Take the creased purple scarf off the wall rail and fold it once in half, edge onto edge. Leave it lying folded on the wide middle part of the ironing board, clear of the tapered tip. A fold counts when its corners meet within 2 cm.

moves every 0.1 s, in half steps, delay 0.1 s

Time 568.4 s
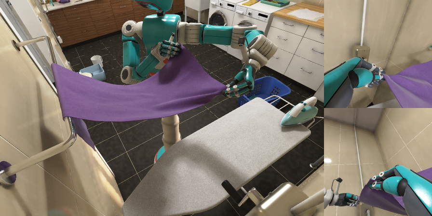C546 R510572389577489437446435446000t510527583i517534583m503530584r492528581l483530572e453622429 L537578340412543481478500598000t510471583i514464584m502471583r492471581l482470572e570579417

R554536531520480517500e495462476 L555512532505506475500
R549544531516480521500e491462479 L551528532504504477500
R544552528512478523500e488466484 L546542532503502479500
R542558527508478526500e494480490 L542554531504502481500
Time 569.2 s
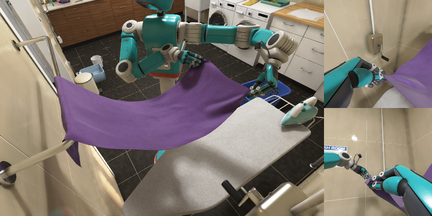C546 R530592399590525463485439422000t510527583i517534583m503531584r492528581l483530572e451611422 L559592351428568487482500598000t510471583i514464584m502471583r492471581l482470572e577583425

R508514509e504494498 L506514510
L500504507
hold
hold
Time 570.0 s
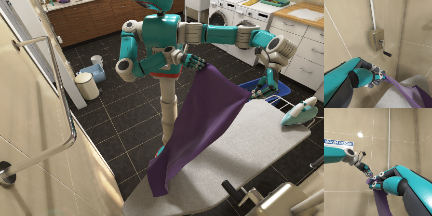C546 R533596401590530467492439421000t510527583i517534583m503531584r492528581l483530572e452610421 L561596353430571488482500598000t510470583i514464584m502471583r492471581l482470572e578584427

hold
hold
hold
hold
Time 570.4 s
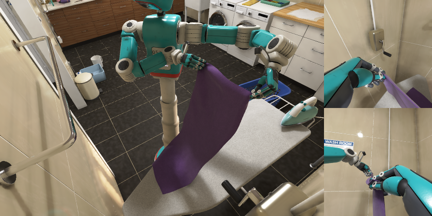C546 R533596401590530467492439421000t510527583i517534583m503531584r492528581l483530572e452610421 L561596353430571488482500598000t510470583i514464584m502471583r492471581l482470572e578584427

hold
hold
hold
hold
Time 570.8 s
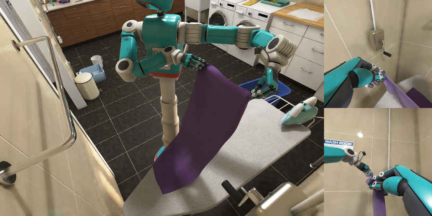C546 R533596401590530467492439421000t510527583i517534583m503531584r492528581l483530572e452610421 L561596353430571488482500598000t510470583i514464584m502471583r492471581l482470572e578584427

hold
hold
hold
hold
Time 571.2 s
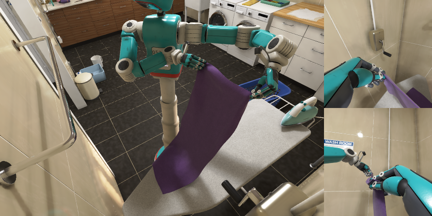C546 R533596401590530467492439421000t510527583i517534583m503531584r492528581l483530572e452610421 L561596353430571488482500598000t510470583i514464584m502471583r492471581l482470572e578584427

hold
hold
hold
hold
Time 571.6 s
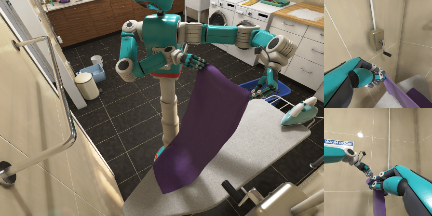C546 R533596401590530467492439421000t510527583i517534583m503531584r492528581l483530572e452610421 L561596353430571488482500598000t510470583i514464584m502471583r492471581l482470572e578584427

hold
hold
hold
hold
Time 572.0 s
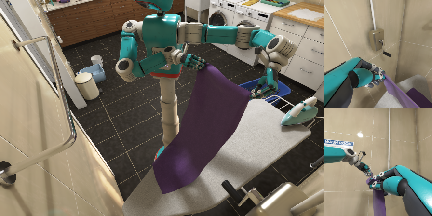C546 R533596401590530467492439421000t510527583i517534583m503531584r492528581l483530572e452610421 L561596353430571488482500598000t510470583i514464584m502471583r492471581l482470572e578584427

hold
hold
hold
hold
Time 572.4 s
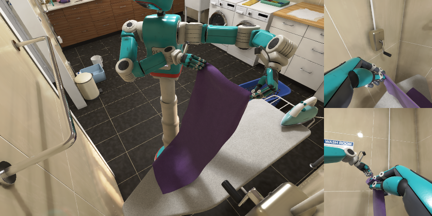C546 R533596401590530467492439421000t510527583i517534583m503531584r492528581l483530572e452610421 L561596353430571488482500598000t510470583i514464584m502471583r492471581l482470572e578584427

hold
hold
hold
hold
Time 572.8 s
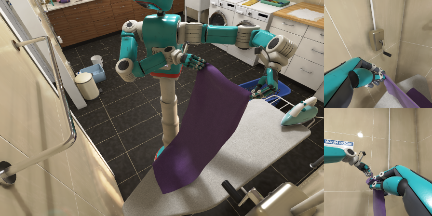C546 R533596401590530467492439421000t510527583i517534583m503531584r492528581l483530572e452610421 L561596353430571488482500598000t510470583i514464584m502471583r492471581l482470572e578584427

hold
hold
hold
hold
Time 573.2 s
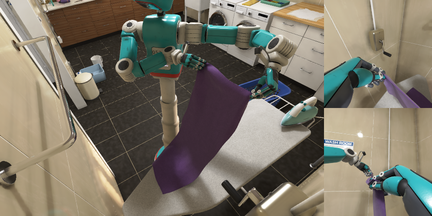C546 R533596401590530467492439421000t510527583i517534583m503531584r492528581l483530572e452610421 L561596353430571488482500598000t510470583i514464584m502471583r492471581l482470572e578584427

hold
hold
hold
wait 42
R493492500499502497500 L492492502
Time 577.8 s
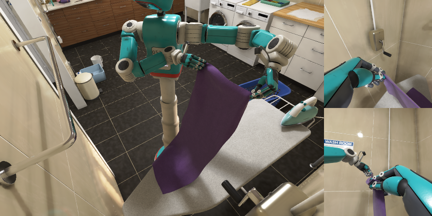C546 R533596401590530467492439421000t510527583i517534583m503531584r492528581l483530572e452610421 L561596353430571488482500598000t510470583i514464584m502471583r492471581l482470572e578584427

R489484496500504496500e496488495 L488484497500498504500
R481474489499508490500e494486494 L481472489499494506500
R473462482499514486500 L473462482498492508500
R466452475499518481500 L466452475496492511500
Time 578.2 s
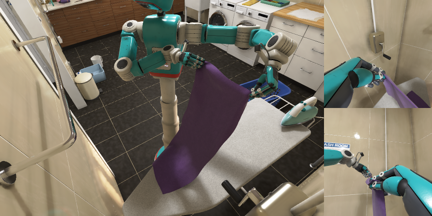C546 R529591398589524462483439422000t510527583i517534583m503531584r492528581l483530572e450608421 L558591349428568485479500598000t510470583i514464584m502471583r492471581l482470572e576582424

R462448473499518478500 L462446473496490514500
R461446471497520477500 L460444472496490514500
R461446471499520478500 L460444472496490514500
R464448474500516479500 L462448473496488511500
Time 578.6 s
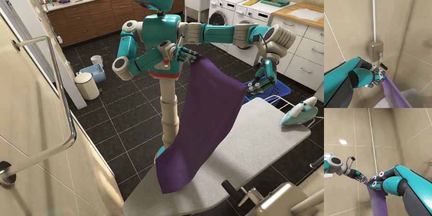C546 R522579390586510449463443427000t510527583i517534583m503531584r492528581l483530572e450606420 L550579342423560478472499596000t510470583i514464584m502471583r492471581l482470572e571578418

R463450476499516481500 L463450476496488511500
R465452477500514484500 L464452479496488511500
R466454478502512485500 L463454481495488509500
R466456478503512483500 L463456481495488509500
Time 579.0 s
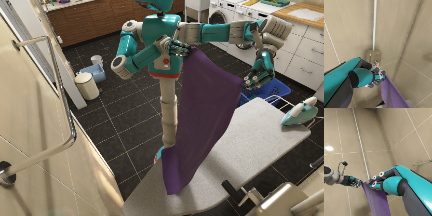C546 R514569384581500441449449431000t510527583i517534583m503531584r492528581l483530572e449603419 L543569336421553469464500593000t510470583i514464584m502471583r492471581l482470572e565573413

R465458480502512485500 L464458482495488509500
R469462482503510488500e505496499 L468462484495488509500
R474466485502508489500e516508500 L472468488496490507500
R482476492501506491500e518510501 L479476492497492505500
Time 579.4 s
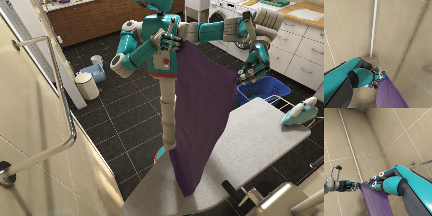C546 R508561379576493435439456434000t510527583i517534583m503531584r492528581l483530572e450602419 L536561331421547461456500590000t510470583i514464584m502471583r492471581l482470572e558569410

R489486496501504494500e509506501 L485484498
R493492500e504502500 L491492504499498502500
hold
R497498505
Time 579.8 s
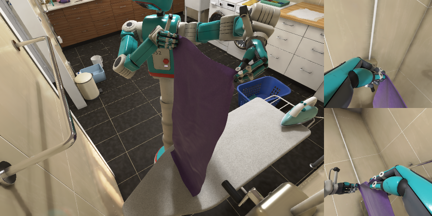C546 R506559378574492434437458435000t510527583i517534583m503531584r492528581l483530572e452603419 L535558329421546459454500589000t510470583i514464584m502471583r492471581l482470572e555567409

L498500508
hold
hold
hold
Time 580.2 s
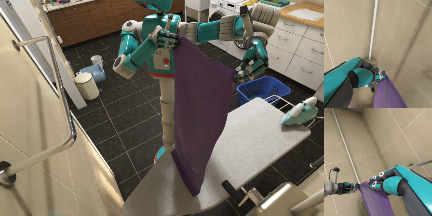C546 R506559378574492434437458435000t510527583i517534583m503531584r492528581l483530572e452603419 L535558329421545459454500589000t510470583i514464584m502471583r492471581l482470572e555567409

hold
hold
hold
hold
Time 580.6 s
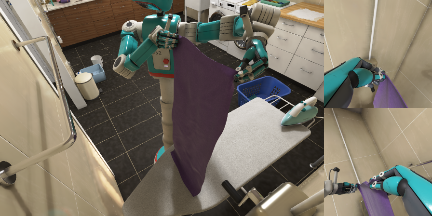C546 R506559378574492434437458435000t510527583i517534583m503531584r492528581l483530572e452603419 L535559329421545459454500589000t510470583i514464584m502471583r492471581l482470572e555567409

hold
hold
hold
hold
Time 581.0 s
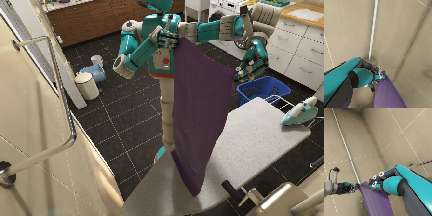C546 R506559378574492434437458435000t510527583i517534583m503531584r492528581l483530572e452603419 L535559329421545459454500589000t510470583i514464584m502471583r492471581l482470572e555567409

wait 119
L498500508
R502502508499500502500 L500502512
R507504511499498502500 L505506515501502498500
R514510515500496504500e497492498 L516512521502504497500
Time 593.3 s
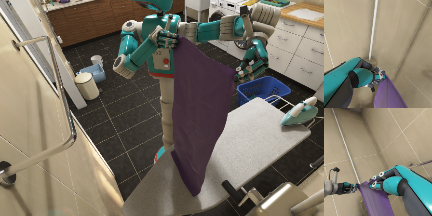C546 R507559378575492434438457435000t510527583i517534583m503531584r492528581l483530572e452603419 L535559330421546460454500589000t510470583i514464584m502471583r492471581l482470572e557568409

R520514521498494508500e492488498 L523516525502504497500
R524520526498494511500e492486498 L529520530500506496500
R530524529498492511500e495486497 L532524532500506496500
R531526530498490511500e499488497 L536528534503508495500
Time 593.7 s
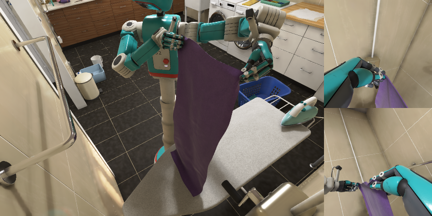C546 R511562381577496437442454433000t510527583i517534583m503531584r492528581l483530572e451601419 L540562333421548463457500590000t510470583i514464584m502471583r492471581l482470572e562570412

R532528528499488513500e499490497 L536530534504508493500
R532532528499486513500e501490498 L536532534503508490500
R531536530499484513500e498492499 L534536533504508489500
R533538531500482512500e501488498 L536538534505508487500
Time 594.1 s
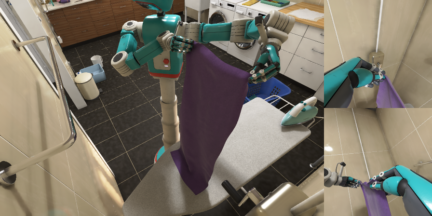C546 R520570387583503445454448428000t510527583i517534583m503531584r492528581l483530572e451599418 L550570340422554469463500593000t510470583i514464584m502471583r492471581l482470572e570575418

R536540530499480513500e502480497 L536538534505508487500
R536540530499480513500e505474496 L536538534505508487500
R534540529499480513500e508488498 L537540533505508484500
R533540531497480512500e512504500 L535542532505508484500
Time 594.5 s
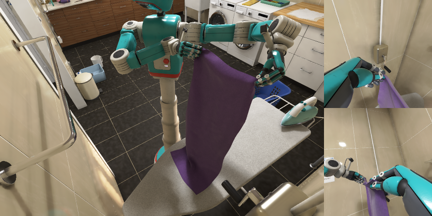C546 R527578393589510455468444423000t510527583i517534583m503531584r492528581l483530572e451595418 L557578346425561475468500595000t510470583i514464584m502471583r492471581l482470572e574578422

R531542530498478511500e509510501 L532542532505506484500
R532544528497476510500 L530542531506506482500
R532544528497476510500 L530544531506506482500
R532546528496476511500e513532505 L530544531506504482500
